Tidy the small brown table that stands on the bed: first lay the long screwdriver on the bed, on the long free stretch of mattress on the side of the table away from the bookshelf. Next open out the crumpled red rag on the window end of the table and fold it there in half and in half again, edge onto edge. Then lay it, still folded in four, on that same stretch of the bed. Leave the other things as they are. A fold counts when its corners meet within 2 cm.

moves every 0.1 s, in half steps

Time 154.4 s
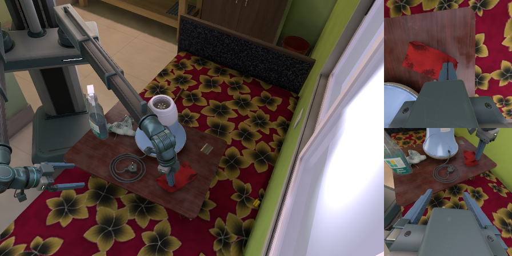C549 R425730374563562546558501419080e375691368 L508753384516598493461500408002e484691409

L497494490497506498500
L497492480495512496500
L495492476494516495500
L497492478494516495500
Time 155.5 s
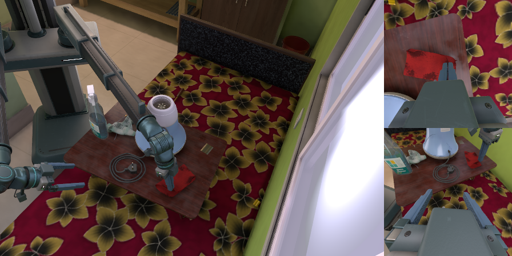C549 R425730374563562546558501419080e375691368 L507752378518597487451497413002e482691408

R497510500e498516499 L499510502e498516499
R499520502e498526499 L499520502e498526499
R499520502e500524500 L499520502e498524499
hold
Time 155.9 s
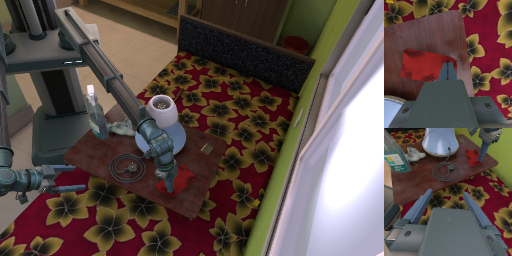C549 R425735374563562546558501419080e375695368 L507756378518597487451497413002e482695408

hold
hold
L499494502500500500518
hold
hold
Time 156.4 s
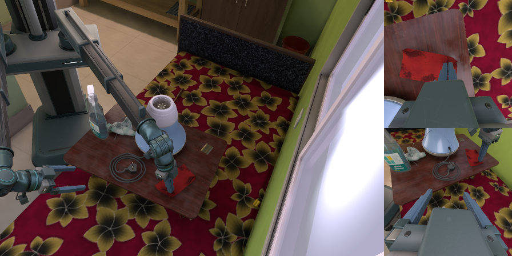C549 R425735374563562546558501419080e374695368 L507757378518597487451497413002e482695408

hold
hold
hold
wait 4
R499486502e501492498 L497486500e498492499
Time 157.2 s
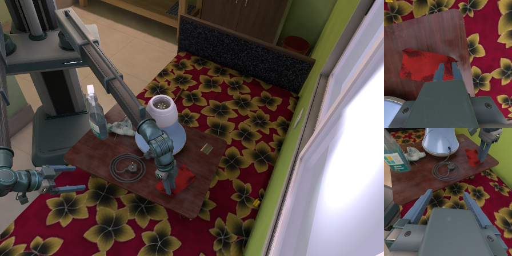C549 R425735374563562546558501419080e374695368 L507757378518597487451497413020e482695408

R499476502e501482498 L497474500e498482499
R499470502e501476498 L499470502e498476499
R499478502e500484497 L499478502e501484498
hold
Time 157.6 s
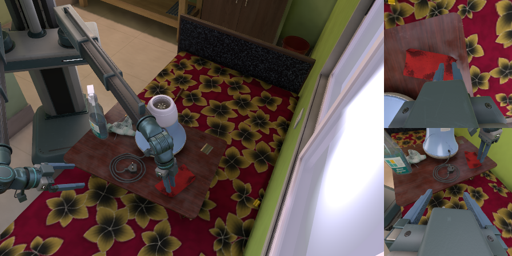C549 R425731374563562546558500419080e375691368 L507753378518597487451497413020e482691408

hold
L500496503500494500480
L501496506499486502500
L500496510498478503500
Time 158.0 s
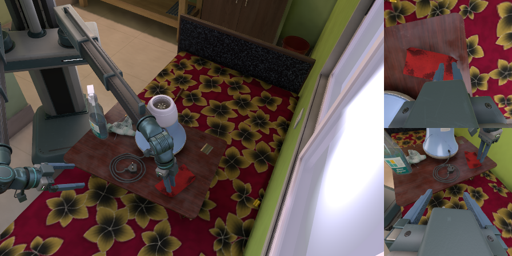C549 R425731374563562546558501419080e375691368 L508753379518598487455497411015e482691408

L500496513499470504500
L500496513499468504500
L500496513498468506500
L499496514498468506500
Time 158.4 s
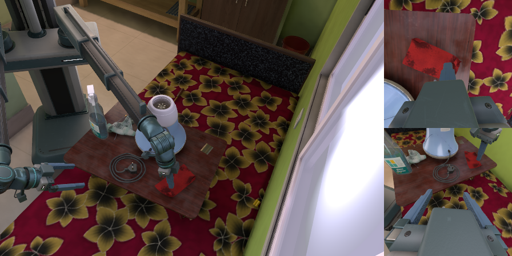C549 R425731374563562546558501419080e375691368 L508753381517598490477495403000e483691408

L500496513499468504500
L500496510499474502500
L500496507499482502500
L499496504500490500500
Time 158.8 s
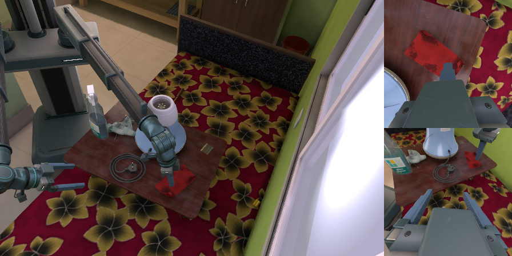C549 R425731374563562546558501419080e375691368 L508753383516598493497493400000e484691409

L500496503
hold
hold
R499500502 L499500502
R499510502e498516499 L499510502e501516498
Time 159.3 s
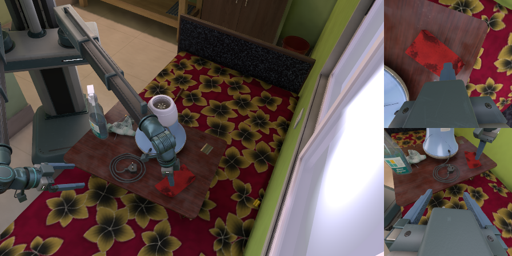C549 R425731374563562546558501419080e375691368 L508754383517598493498494400000e484691409

R499520502e498526499 L497520500e501526498
R497522500e498526499 L497522500e501526498
R497512500e498516499 L499512502e501516498
hold
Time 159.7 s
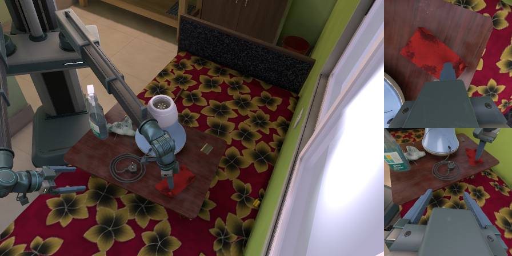C549 R425736374563562546558501419080e374696368 L508759383517598493498494400000e484696409

R499492502 L499492502
hold
hold
hold
R499498502 L499496502
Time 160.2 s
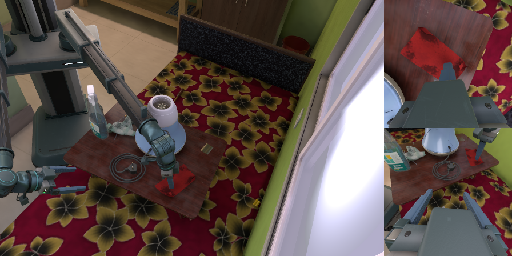C549 R425736374563562546558501419080e374696368 L508758383517598493498494400000e484696409

R499500502 L499500502
R499500502 L499500502
hold
hold
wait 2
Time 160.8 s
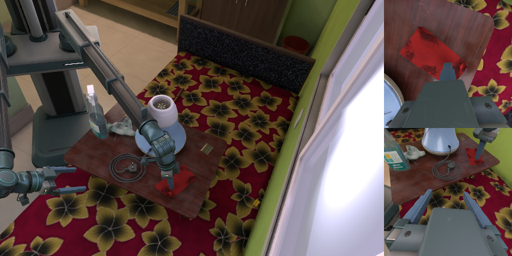C549 R425737374563562546558501419080e375697368 L508759384517598493498494400000e484697409

R499496502 L500496500
hold
L499496502
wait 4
R497496500 L497496500
hold
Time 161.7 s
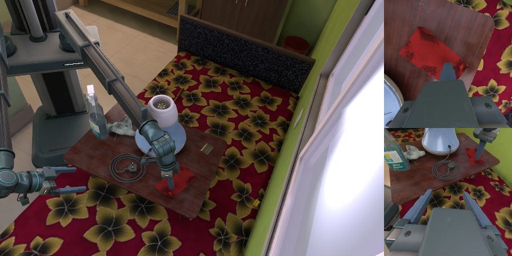C549 R425737374563562546558501419080e375697368 L508759383517598493498494400000e484697409

R499496502
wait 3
L499496502
R497496500
hold
L500496500
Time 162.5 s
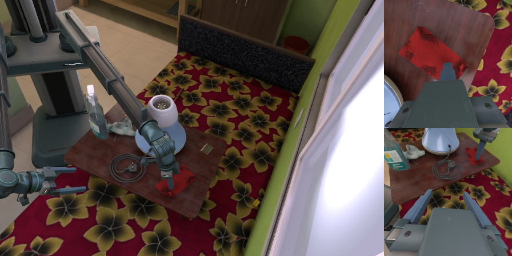C549 R425737374563562546558500419080e374698368 L508760383517598493498494400000e484698409

hold
L499496502
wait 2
L500496500500500500510
L502496501498500499516
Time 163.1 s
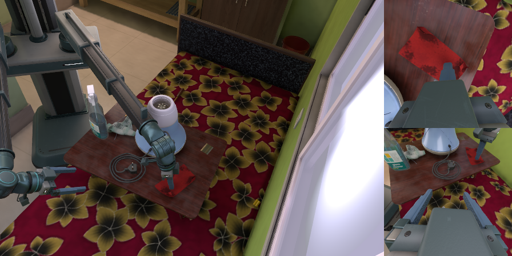C549 R425737374563562546558501419080e374698368 L508760383517598494498494400000e484698408

L504496501
L503496502500500497522
L503496502
L503496502500500497508
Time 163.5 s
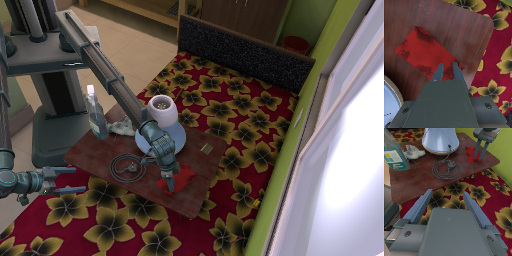C549 R425737374563562546558500419080e374698368 L509759383518598493498494400024e484698409

L504496501
L504496501500500497509
L504496501
L503496502498500499508
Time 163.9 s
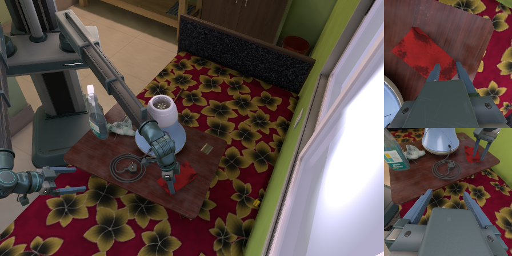C549 R425737374563562546558500419080e374698368 L510759383519598494498494400040e484698408

L504496501498500499500
L503496502498500499508
L504496501500500497500
hold
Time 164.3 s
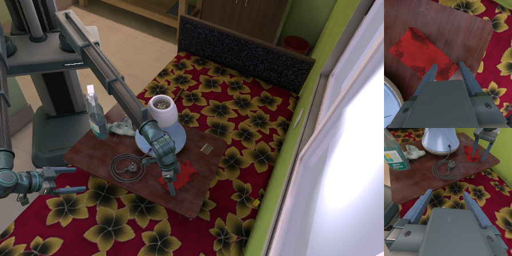C549 R425737374563562546558500419080e374698368 L510759383520598494498494400056e484698408

L502496501
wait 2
L491496496
L478496489
L472496484
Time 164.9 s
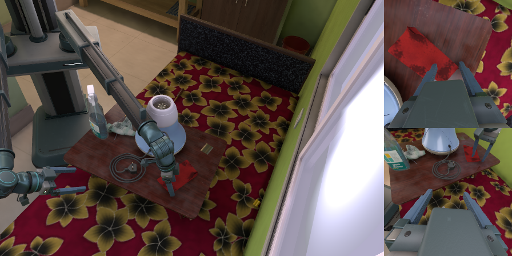C549 R425737374563562546558500419080e374698368 L509759382520598494498494400056e482698407

L472496484
L474496485
L474496488
L483496492
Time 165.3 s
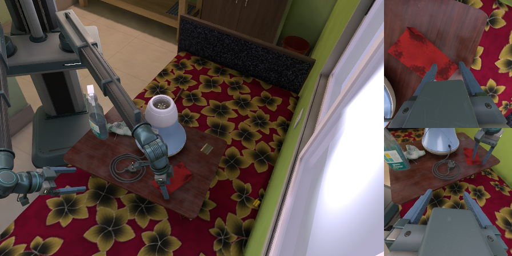C549 R425737374563562546558501419080e374698368 L504759379520598494498494400056e478698404

L491496496
hold
hold
L497494500
R500486500e500490500 L497486500e499490502
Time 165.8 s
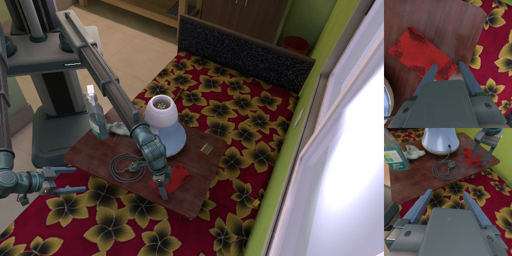C549 R425737374563562546558501419080e374698368 L503759379520598494498494400056e477698404

R500470500e500476500 L497470500e500476500
R499458502e500464500 L499458502e500464500
R498458503e500464500 L499458502e500464500
R499472502e500478500 L499472502e501478498
